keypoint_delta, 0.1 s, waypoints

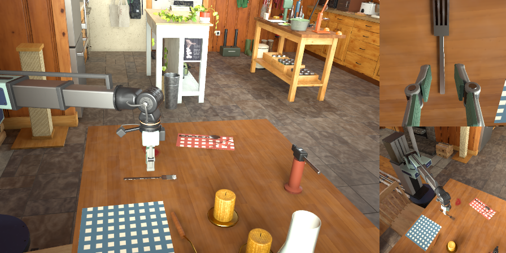R -101 596 958, 0 100 0, 17 0 -98, 33. Base. Camera 1418, 2 43 90, 100 -5 0

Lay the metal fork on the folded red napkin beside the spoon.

R500516501502500495500500504 B500500500
